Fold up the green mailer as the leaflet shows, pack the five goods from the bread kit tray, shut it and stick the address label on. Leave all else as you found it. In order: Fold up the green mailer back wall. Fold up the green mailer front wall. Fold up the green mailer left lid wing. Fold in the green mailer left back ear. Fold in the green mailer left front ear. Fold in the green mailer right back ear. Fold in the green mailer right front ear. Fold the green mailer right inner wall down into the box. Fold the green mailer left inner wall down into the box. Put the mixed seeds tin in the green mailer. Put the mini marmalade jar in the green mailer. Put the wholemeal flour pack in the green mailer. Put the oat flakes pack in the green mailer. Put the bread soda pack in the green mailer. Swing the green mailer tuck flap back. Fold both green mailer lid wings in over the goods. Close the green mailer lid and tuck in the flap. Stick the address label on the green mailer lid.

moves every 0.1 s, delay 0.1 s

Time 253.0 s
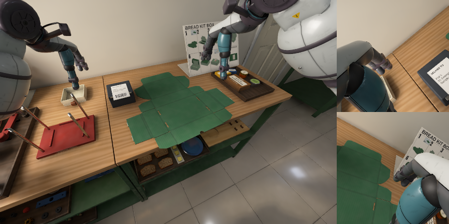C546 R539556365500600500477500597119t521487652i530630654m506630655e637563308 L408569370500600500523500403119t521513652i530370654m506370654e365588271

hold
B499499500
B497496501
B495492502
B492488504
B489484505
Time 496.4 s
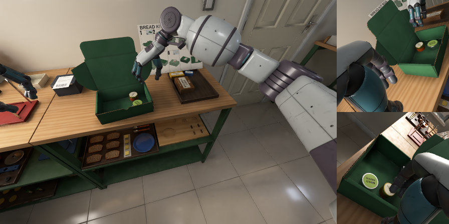C546 R479586392496599511405500469056t521520653i530596655m506596655e594559338 L383566328508598516456518412037t521470653i530413654m506414654e331540192

R548504520498502499500t500499500i500501500m500501500e525498491
R547507523498502499500t500496500i500504500m500504500
R547508523498503499500t500499500i500501500m500501500
R547507524498503499500t500496500i500504500m500504500e517498492
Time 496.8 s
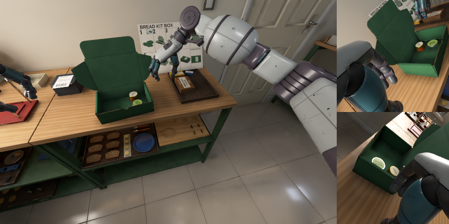C546 R499588401497600508404499472062t521517653i530599655m506599655e603558334 L383566328508598516456518412037t521470653i530413654m506414654e331540192

R548506523498503499500t500499500i500501500m500501500
R545507523t500496500i500504500m500504500
R538512522499502499500t500499500i500501500m500501500
R528519518t500495500i500504500m500504500
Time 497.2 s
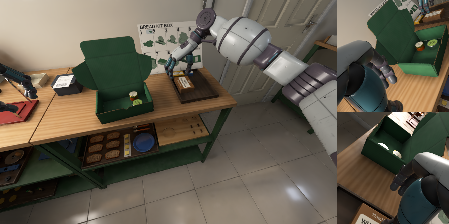C546 R516591410498600506403499475067t521515653i530602655m506602655e608559331 L383566328508598516456518412037t521470653i530413654m506414654e331540192

R519526513t500493500i500506500m500506500e502505498
R511529507500500499500t500490500i500510500m500509500
R506525504t500489500i500511500m500511500
R503519501
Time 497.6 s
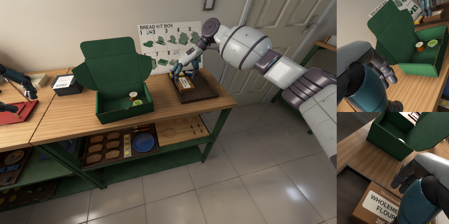C546 R522601413498600505403500475082t521507653i530610655m506609655e609561331 L383567328508598516456518412037t521470653i530413654m506414654e331540192

R501512500
R500507500
R500503500
R500501501
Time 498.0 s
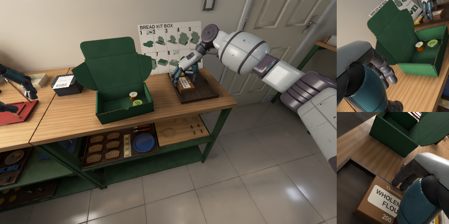C546 R522606413499600506403500475094t521501653i530615655m506615655e609564330 L383567328508598516456518412037t521470653i530413654m506414654e331540192

hold
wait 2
R500501500
R500502500
R500504500
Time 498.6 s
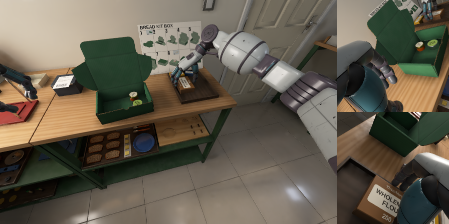C546 R522606414499600506403500475094t521501653i530615655m506615655e609564330 L383567328508598516456518412037t521470653i530413654m506414654e331540192

R500503500
R500503500
R500503500
hold
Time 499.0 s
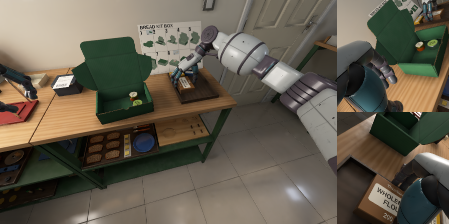C546 R522607414499600506403500475094t521501653i530615655m506615655e609564330 L383567328508598516456518412037t521470653i530413654m506414654e331540192

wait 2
Rt500504500i500497500m500497500
Rt500507500i500493500m500493500
Rt500510500i500490500m500490500
Rt500506500i500497500m500495500
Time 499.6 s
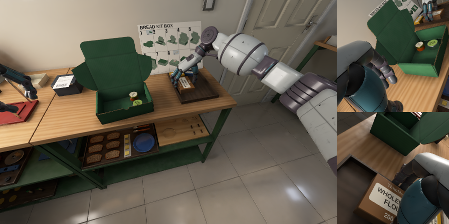C546 R522608414499600506403500475089t521504653i530613655m506613655e609564330 L383567328508598516456518412037t521470653i530413654m506414654e331540192

Rm500501499
Rt501511500i500495500m500500499
Rt501518500i500490500m500496499
hold
Rt501519499i500486500m500491500
Rt501519499
hold
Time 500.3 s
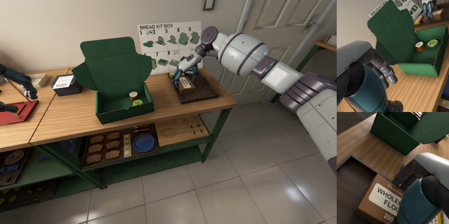C546 R522608414499600506403500475080t521509653i530609655m506609655e609564330 L383567328508598516456518412037t521470653i530413654m506414654e331540192

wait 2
R500498500
R501491500
R501484499
R500477497e503488502
R497474495
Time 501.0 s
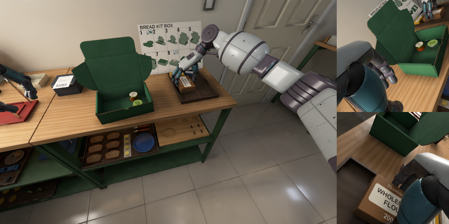C546 R523604413499600506403500475080t521509653i530609655m506609655e610562330 L383567328508598516456517412037t521470653i530413654m506414654e331540192

R491474491
R483477486
R475479481500499500500
R469479477500498500500
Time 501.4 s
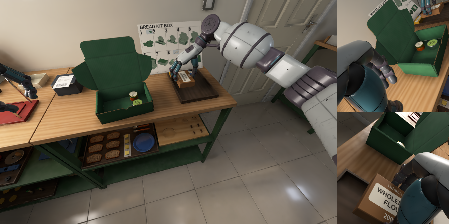C546 R519595410499600506403500475080t521509653i530609655m506609655e610560330 L383566328508598516456518412037t521470653i530413654m506414654e331540192

R466480475e494494505
R464483474499498500500
R461487475499498500500
R457492475499497500500e483499509
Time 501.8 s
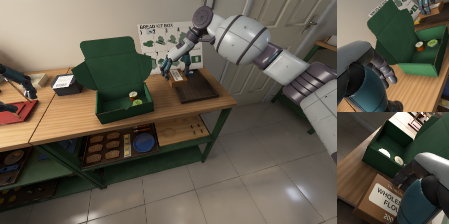C546 R505587399499600506404501473080t521509653i530609655m506609655e606557333 L383566328508598516456517412037t521470653i530413654m506414654e331540192

R455495475500496500500
R455497475500496501500
R455496475500496501500e478500508
R457498476
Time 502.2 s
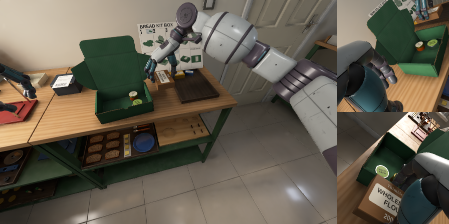C546 R487584389499600505405501468080t521509653i530609655m506609655e598557337 L383566327508598515456517412037t521470653i530413654m506414654e331540192

R456498478500498500500
R455502479
R454501481500499501500e471501509
R455501483
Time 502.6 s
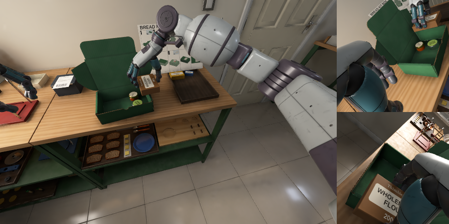C546 R471585382499600505406501466080t521509653i530609655m506609655e589558340 L383566328508598516456517412037t521470653i530413654m506414654e331540192

R454501484
R452503484e465500508
R454505485
R459507487
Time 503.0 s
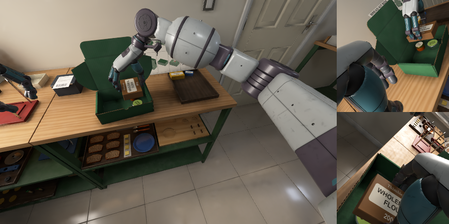C546 R452586375499600505406500466080t521509653i530609655m506609655e576558343 L383566328508598515456517412037t521470653i530413654m506414654e331540192

R469515491
R478522496
R487528500e491512499
R492528501
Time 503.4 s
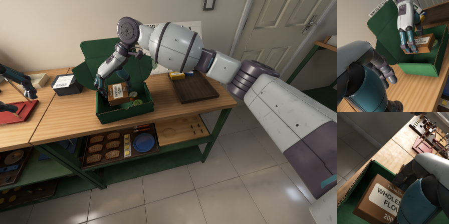C546 R439592371499600505406501466080t521509653i530609655m506609655e566561344 L383566328508598516456517412037t521470653i530413654m506414654e331540192

R496526502
R498524502
R500521501
R501518500
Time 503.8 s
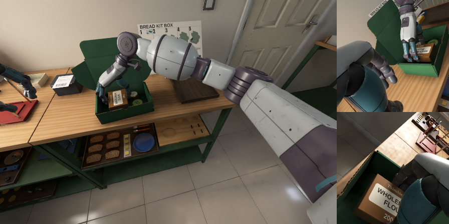C546 R436604372498600505406500466080t521509653i530609655m506609655e564567343 L383566328508598516456518412037t521470653i530413654m506414654e331540192

R501510500
R500505500
hold
hold
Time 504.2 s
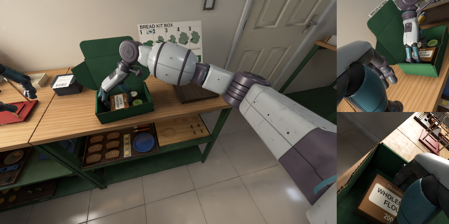C546 R437608372498600505406500466080t521509653i530609655m506609655e564569342 L383566328508598516456518412037t521470653i530413654m506414654e331540192

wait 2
Rt500520499
R500500500
R500501500
R500503500
R500503500
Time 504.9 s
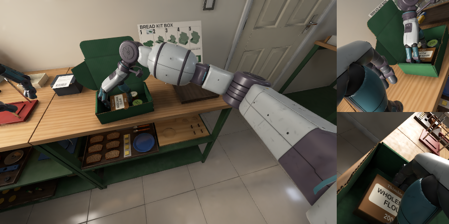C546 R436608372498600505406500466080t521509653i530608655m506609655e564569342 L383566328508598516456518412037t521470653i530413654m506414654e331540192

R500499500
hold
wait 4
R500500500
R500501500
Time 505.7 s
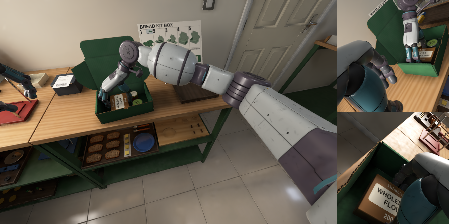C546 R436608372498600505406500466080t521509653i530608655m506609655e564569342 L383566328508598516456518412037t521470653i530413654m506414654e331540192

R500503500t500515500i499490500m500494500
Rt500505500i500497500m500498500
Rt500499500i500501500m500501500
hold
Ri500501500m500501500
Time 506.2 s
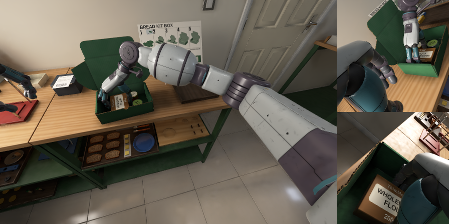C546 R436609372498600505406500466083t521507653i530610655m506610655e564569342 L383566328508598516456518412037t521470653i530413654m506414654e331540192

Rt500499500i500501500m500501500
Rt500498500i500503500m500503500
Rt500498500
Rt500498500
R500498500i500499500m500499500
R500496500i500499500m500499500
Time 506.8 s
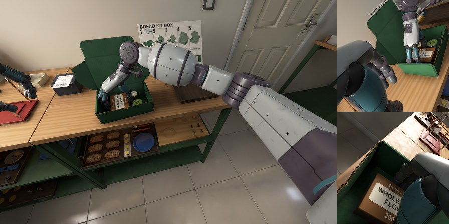C546 R437609372498600505406500466088t521504653i530613655m506613655e564569342 L383566328508598516456518412037t521470653i530413654m506414654e331540192

R500496500
R500496500
R501490500
R501480500t501500500
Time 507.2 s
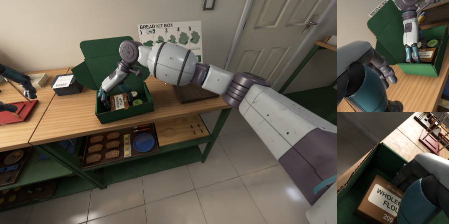C546 R437607372498600505406500466088t521504653i530612655m506612655e564568342 L383566328508598516456518412037t521470653i530413654m506414654e331540192

R502470499
R503465499
R507465500500502500500e506480504
R510470501500503500500
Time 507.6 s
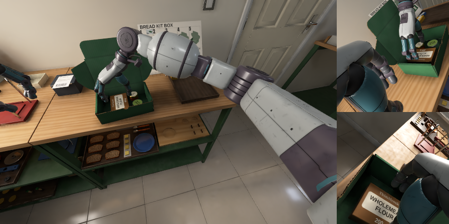C546 R438594372498600506406500466088t521504653i530612655m506612655e565562344 L383566328508598516456518412037t521470653i530413654m506414654e331540192

R508482501
R504492501499501500500
R500500500
hold
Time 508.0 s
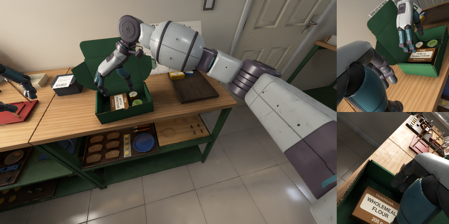C546 R440589372498600505405500469088t521504653i530612655m506612655e567560344 L383566328508598516456518412037t521470653i530413654m506414654e331540192

hold
hold
R514496502500506500500
R529492505500512500500t500501500i500498500m500498500
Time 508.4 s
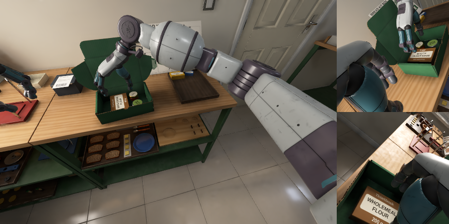C546 R440589372498600505405500469088t521504653i530612655m506612655e567560344 L383566328508598516456518412037t521470653i530413654m506414654e331540192

R542490507499517500500t500503500i500497500m500499500
R544492507499518500500t500501500i500499500m500499500e547494491
R544494509499518500500t500503500i500498500m500499500
R542494511499518500500t500507500i500495500m500497499
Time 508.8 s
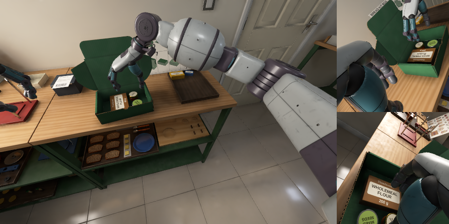C546 R458585375500600505400500495084t522506653i530610655m506611655e586558341 L383566328508598516456518412037t521470653i530413654m506414654e330540192

R538496514499518500500t499500500i500499500m500500499
R535497517499518500500t500505500i500496500m500498500e532493489
R533500519499518500500t500498500i500501500
R532501520500519500500t500501500i500499500
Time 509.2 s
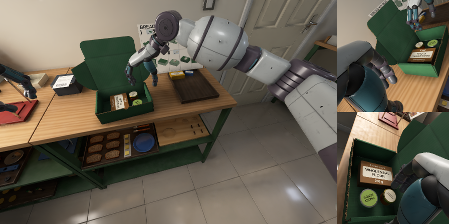C546 R473584382500600503402500520077t521510653i530606655m506609654e600556336 L383566328508598516456518412037t521470653i530413654m506414654e331540192

R532503521500519500500t500499500i500501500m500498500
R532501523500518500500i500499500
R532501523500518500500t500502500i500498500m500499500
R530500521500518500500t500506500i500495500m500498500e519494491
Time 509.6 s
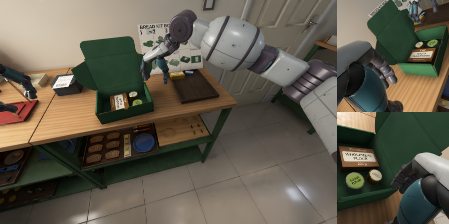C546 R484585389501600502409500542077t521509653i530606655m506607654e607556333 L383566328508598516456518412037t521470653i530413654m506414654e331540192

R529500520500518500500t500501500i500499500m500499500
R529499521500518500500t500505500i500497500m500497500
R529501521500519499500t500499500i500501500m500498500
R529502523500519499500i500499500
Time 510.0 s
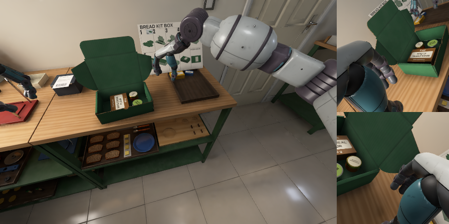C546 R496585398501600502422500563071t522513653i530603655m506605654e614554329 L383566328508598516456518412037t521470653i530413654m506414654e331540192

R525503528500518500500t500499500m500499500
R520505533500518500500t500501500i500499500m500498500e499497501
R515506539500518500500t500503500i500498500m500499500
R511507544500518500500t500507500i500496500m500498500
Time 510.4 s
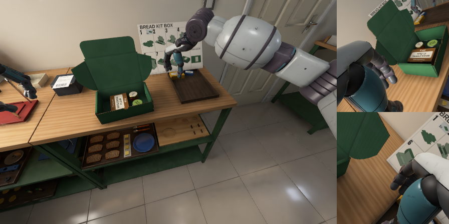C546 R506586409501600500441501581070t521513653i530603655m506603654e616553328 L383566328508598516456518412037t521470653i530413654m506414654e331540192

R510508546501518500500t500500499i500499500m500499500
R509510545501518500500t500504500i500497500m500497500
R508512542501517500500t500498500i500501500m500498500e480500511
R506516539501515500500
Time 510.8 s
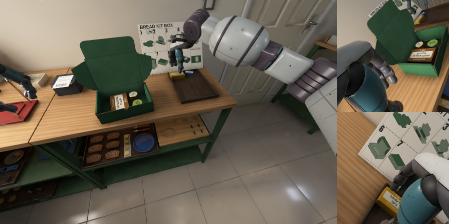C546 R510590429500600499466501594063t522517653i530600655m506601654e608554333 L383566328508598516456517412037t521470653i530413654m506414654e331540192

R504520532501511500500i500501500
R502525524501506500500
R501526515
R499524508
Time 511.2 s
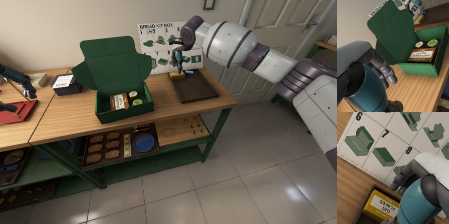C546 R512599440500600499476501597065t521515653i530601655m506601654e602557335 L383566328508598516456517412037t521470653i530413654m506414654e331540192

R498520502
R498515500
R499509500
R500505500
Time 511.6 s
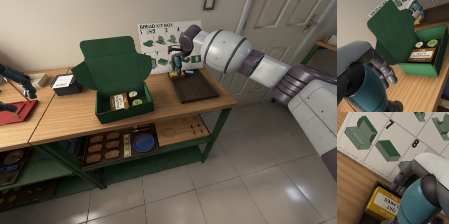C546 R511605440500600500476500597065t521515653i530601655m506601654e601560335 L383566328508598516456518412037t521470653i530413654m506414654e331540192

hold
hold
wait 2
R500502500
R500504500
